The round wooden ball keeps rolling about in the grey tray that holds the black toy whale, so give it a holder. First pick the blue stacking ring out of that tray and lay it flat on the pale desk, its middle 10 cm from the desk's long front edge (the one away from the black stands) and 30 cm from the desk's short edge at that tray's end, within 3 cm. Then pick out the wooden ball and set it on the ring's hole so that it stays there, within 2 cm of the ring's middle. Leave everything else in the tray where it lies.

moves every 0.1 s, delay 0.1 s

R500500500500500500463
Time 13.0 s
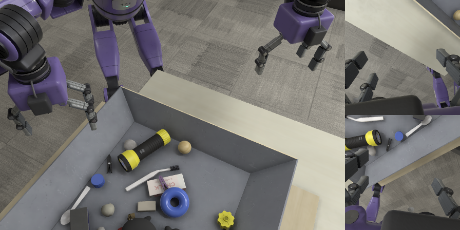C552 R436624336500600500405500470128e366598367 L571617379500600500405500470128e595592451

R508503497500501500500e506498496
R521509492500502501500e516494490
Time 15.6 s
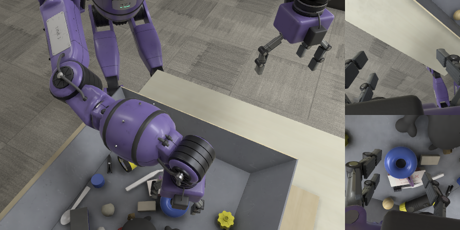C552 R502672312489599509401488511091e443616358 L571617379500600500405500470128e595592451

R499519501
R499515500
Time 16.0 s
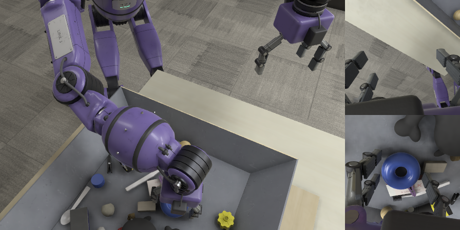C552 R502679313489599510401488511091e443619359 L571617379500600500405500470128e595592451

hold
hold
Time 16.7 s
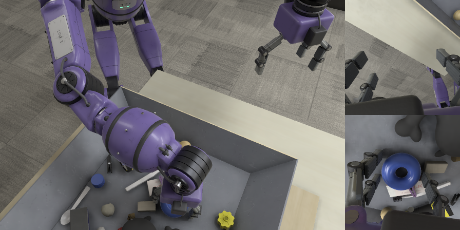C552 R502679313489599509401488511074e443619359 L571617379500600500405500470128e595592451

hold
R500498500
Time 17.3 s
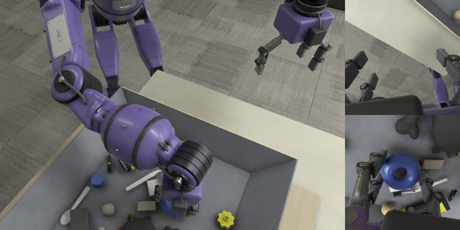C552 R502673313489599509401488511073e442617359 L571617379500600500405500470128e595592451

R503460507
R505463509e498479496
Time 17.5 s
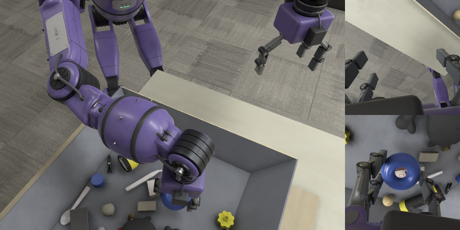C552 R502664314489599509401488511073e441614358 L571617379500600500405500470128e595592451

R503478507e498484497
hold
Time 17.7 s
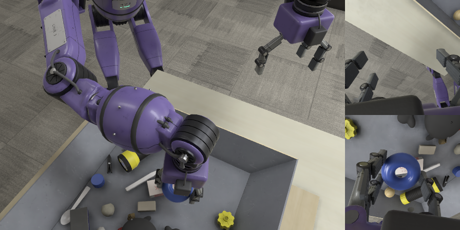C552 R503657316489599508401488511073e441610357 L571617379500600500405500470128e595592451

hold
hold
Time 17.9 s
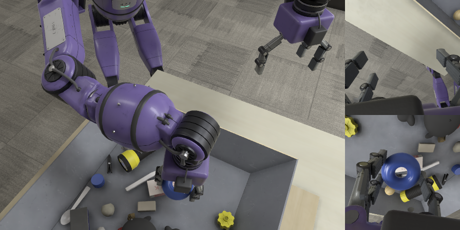C552 R503656316489599509401488511073e441609356 L571617379500600500405500470128e595592451

R507494515499501500500e495497498
R514488532499503499500e491492496
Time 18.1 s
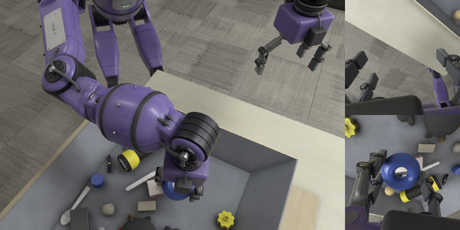C552 R504656317489599509401488511073e441609356 L571617379500600500405500470128e595592451

R519486542498504499500e495496498
R520487546499505500500e501501501
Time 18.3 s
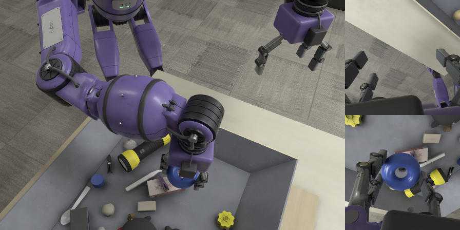C552 R508652327490599507402489515073e438607356 L571617379500600500405500470128e595592451

R521490550499505500500e505501501
R522491550499506499500e509501502
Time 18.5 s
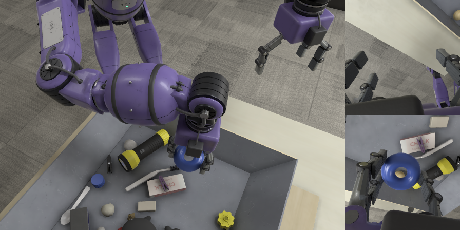C552 R513650338490599506402490519073e439607356 L571617379500600500405500470128e595592451

R522493551498506499500
R522496551498506500500
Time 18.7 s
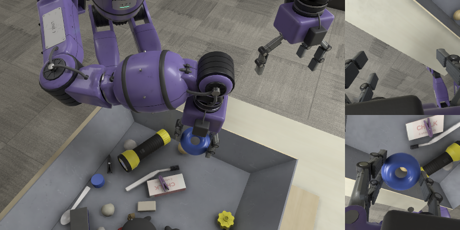C552 R517648349492600504403491524073e441608357 L571617379500600500405500470128e595592451

R522499551498507500500
R522500550498507499500
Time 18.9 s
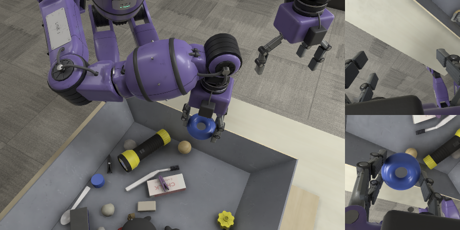C552 R521648358492600503404491527073e444609357 L571617379500600500405500470128e595592451

R522500550497507499500
R522500550497507499500e527503512
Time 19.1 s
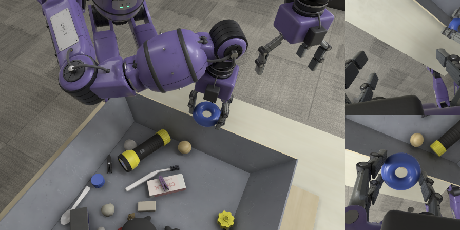C552 R526648369493600501406493533073e449611359 L571617379500600500405500470128e595592451

R522502550498506500500e529502514
R521508549498506500500e529509518
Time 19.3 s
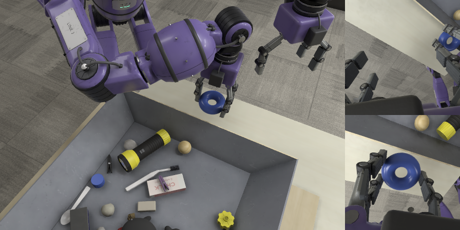C552 R530648380493600498408494538073e455612362 L571617379500600500405500470128e595592451

R519520543498506499500e523512517
R515533534498506499500e515509512
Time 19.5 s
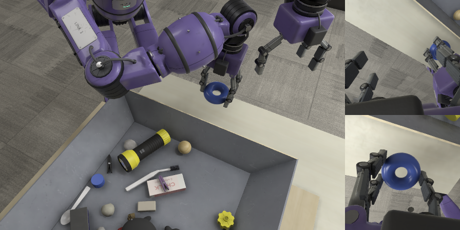C552 R536652393493600496410495544073e464614368 L571617379500600500405500470128e595591451

R509542521498505499500e506507505
R505545510498504499500e500503500
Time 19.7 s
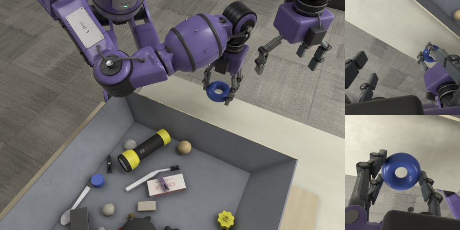C552 R538661398493600495412496547073e466616370 L571617379500600500405500470128e595592451

R502542504499503499500e496507500
R500536501500503499500e495513502
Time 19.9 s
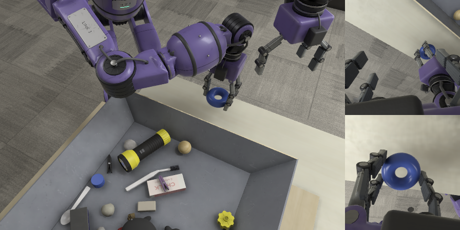C552 R539671399493600494413497550073e466617370 L571617379500600500405500470128e595592451

R499530500e496515502
R500525500e497512502
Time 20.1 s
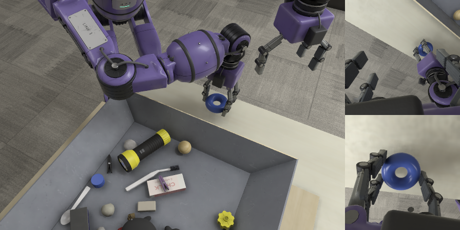C552 R538676399493600494414497551073e465619370 L571617379500600500405500470128e595591451

R500519500
R500512500
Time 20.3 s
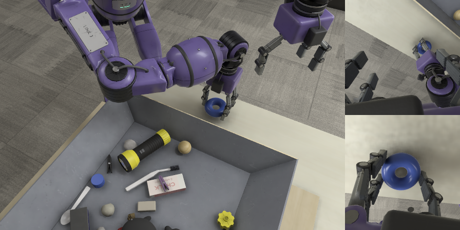C552 R538682399493600494414497551073e464622371 L571617379500600500405500470128e595592451

R500506500
hold
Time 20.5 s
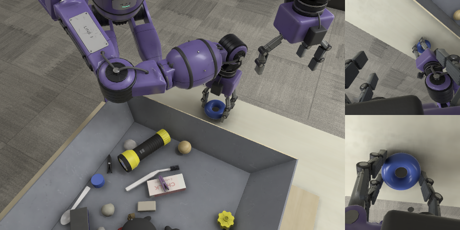C552 R538684399493600494414497551073e464623371 L571617379500600500405500470128e595592451

R500500500
R500500500
R500500500499500500523
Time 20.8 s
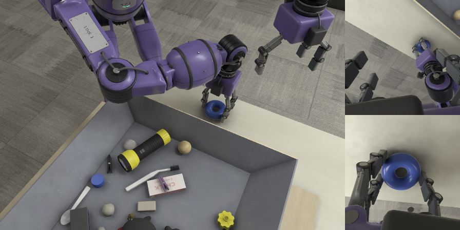C552 R538684399494600494414497551073e464623371 L571617379500600500405500470128e595592451

hold
hold
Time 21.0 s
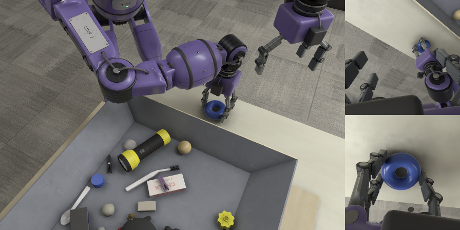C552 R538684399493600493414498551073e464623371 L571617379500600500405500470128e595592451

hold
hold
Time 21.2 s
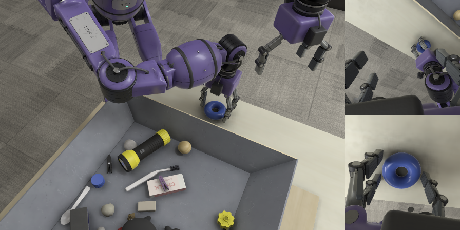C552 R538684399493600493414498551096e464623371 L571617379500600500405500470128e595592451

hold
R500498500
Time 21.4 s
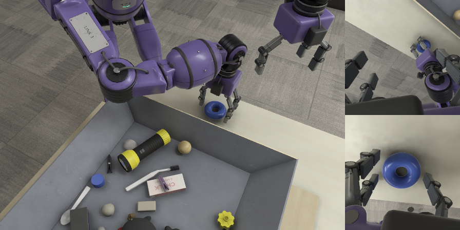C552 R538684399493600493414498551096e464623371 L571617379500600500405500470128e595592451

R500490500
R501480500501500499500
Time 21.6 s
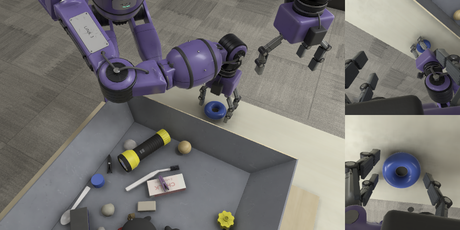C552 R539682399494600493414498551096e464623371 L571617379500600500405500470128e595592451

R501471501502500498500
R501466502504500497500
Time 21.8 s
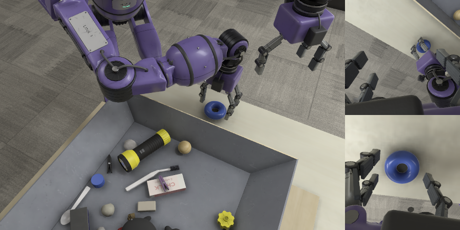C552 R539676400495600495414498551096e464620370 L571617379500600500405500470128e595592451

R502465502504500496500
R501468501504500497500
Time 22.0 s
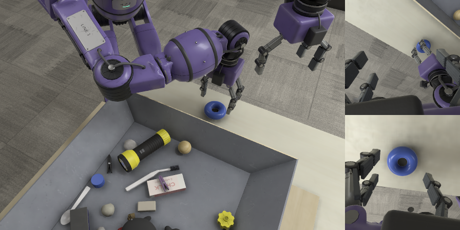C552 R539670400498600497414499551096e464619369 L571617379500600500405500470128e595592451

R501481500
R501494500
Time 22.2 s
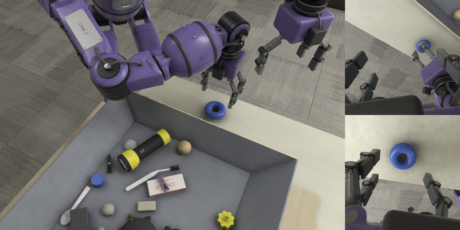C552 R539663400500600500414500551096e463616368 L571617379500600500405500470128e595592451

R500500501500500500500
hold
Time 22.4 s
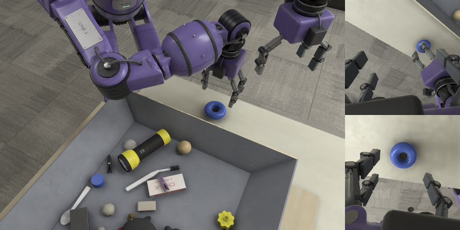C552 R539663400500600500414500551096e463616368 L571617379500600500405500470128e595592451

hold
R498487497500502500460
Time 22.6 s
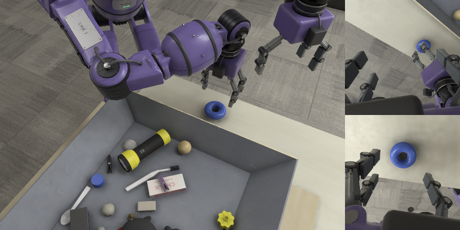C552 R539663400500600500414500551096e463616368 L571617379500600500405500470128e595592451

R495474493500504500460e498497498
R488469483500506500460e491496494
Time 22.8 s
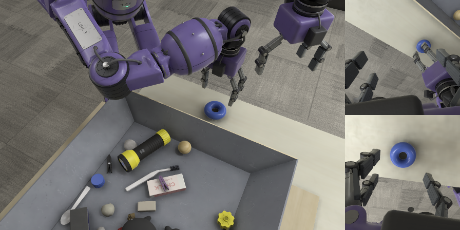C552 R538657399500600500415500553096e462615367 L571617379500600500405500470128e595592451

R480473472500508500500e482496489
R475480463500510500460e472493484
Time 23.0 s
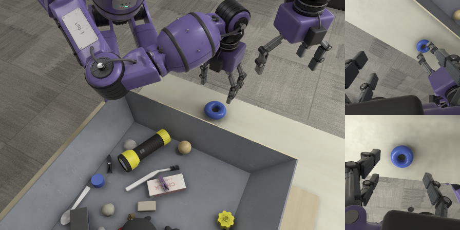C552 R535652395500600500418500557090e461615366 L571617379500600500405500470128e595592451

R471490460500510501463e466492482
R470497459500511501500e463490483
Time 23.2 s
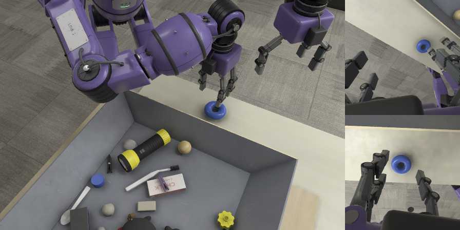C552 R528648384500600500423500564048e451612361 L571617379500600500405500470128e595592451

R470500458500511501500e461488484
R470504459500510500500e461487486
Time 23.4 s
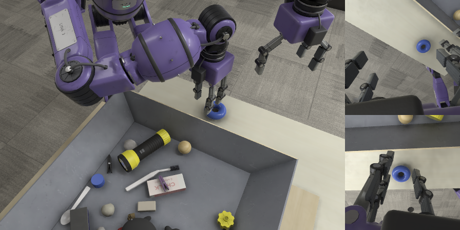C552 R523648377500600500428500569046e447611359 L571617379500600500405500470128e595592451

R471510460500510500500e462491490
R475519465500509500500e467492493
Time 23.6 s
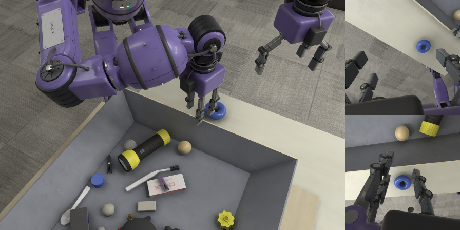C552 R517649368500600500433500575046e438608356 L571617379500600500405500470128e595592451

R480527472500508501500e474498496
R488529483500505501500e484508499
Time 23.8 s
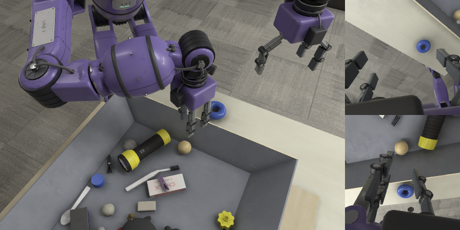C552 R511656360500600500440500580046e428607354 L571617379500600500405500470128e595592451

R494526492500503500500e492512501
R498516498
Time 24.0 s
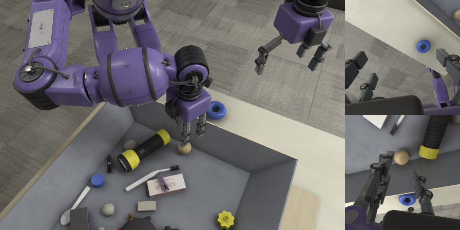C552 R509661358500600500441499581046e426608354 L571617379500600500405500470128e595592451

hold
hold
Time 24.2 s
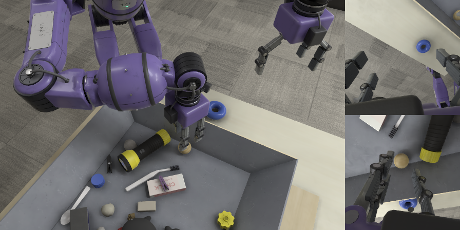C552 R509663357500600500442500581046e425610354 L571617379500600500405500470128e595592451

R500500500
R500503500
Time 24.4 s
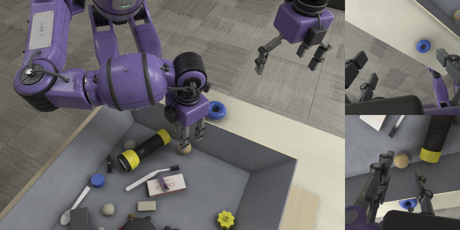C552 R509663357500600500442500581046e425610354 L571617379500600500405500470128e595592451

R500513500
R501524500
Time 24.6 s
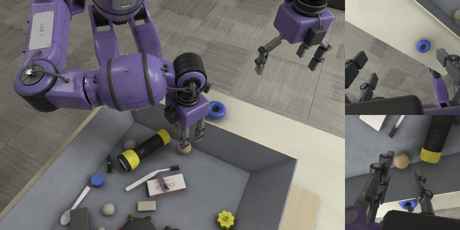C552 R509664357500600500442500581046e425611354 L571617379500600500405500470128e595592451

R500527501
R500525501
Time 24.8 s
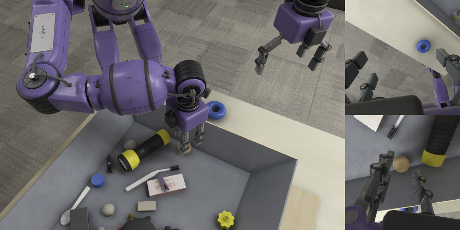C552 R509670357500600500442500581046e425613354 L571617379500600500405500470128e595592451

R500520500
R500515499
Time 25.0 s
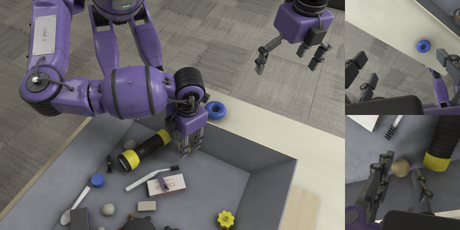C552 R509676357500600500442500581046e425618355 L571617379500600500405500470128e595592451

R500508500
hold
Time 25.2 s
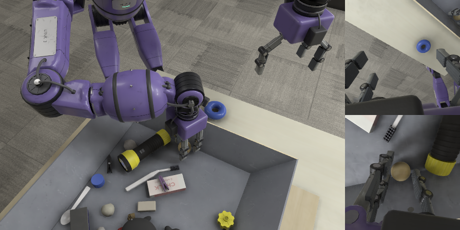C552 R509678357500600500442500581046e425618356 L571617379500600500405500470128e595592451

hold
hold
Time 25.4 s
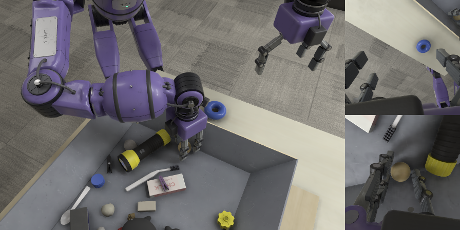C552 R509678358500600500442500581046e425619356 L571617379500600500405500470128e595592451

R500500500500500500475
hold
hold
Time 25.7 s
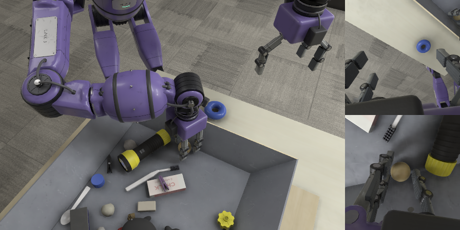C552 R509678358500600500442500581046e425619356 L571617379500600500405500470128e595592451

hold
hold
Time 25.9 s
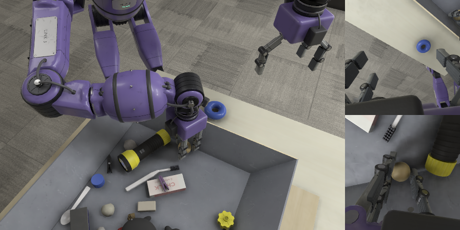C552 R509678358500600500442500581029e425619356 L571617379500600500405500470128e595592451

hold
R500498500
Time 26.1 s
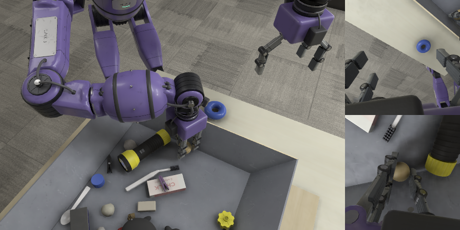C552 R509678358500600500442500581029e425619356 L571617379500600500405500470128e595592451

R500490500
R500481500e500487497
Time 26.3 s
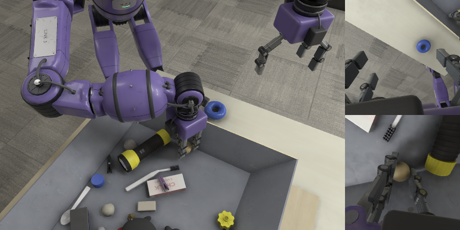C552 R509677358500600500442500581029e425618356 L571617379500600500405500470128e595592451

R501470501
R502462503
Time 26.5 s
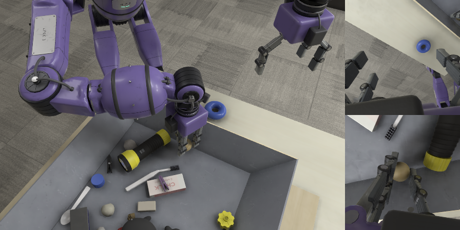C552 R510670358500600500442500581029e425614355 L571617379500600500405500470128e595591451

R505460506
R506464508
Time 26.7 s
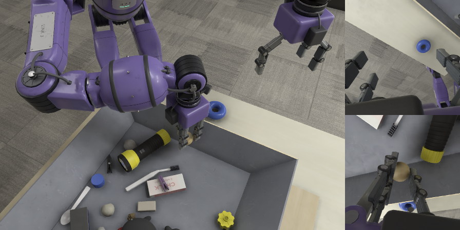C552 R510664358500600500442500581029e426612354 L571617379500600500405500470128e595591451

R505478506
R502492502
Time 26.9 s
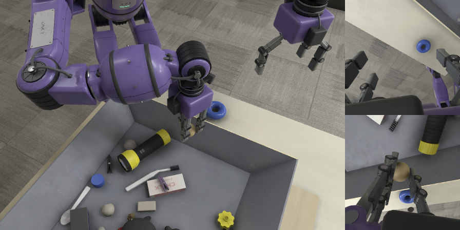C552 R512656361500600500442500581029e428608354 L571617379500600500405500470128e595591451

hold
hold
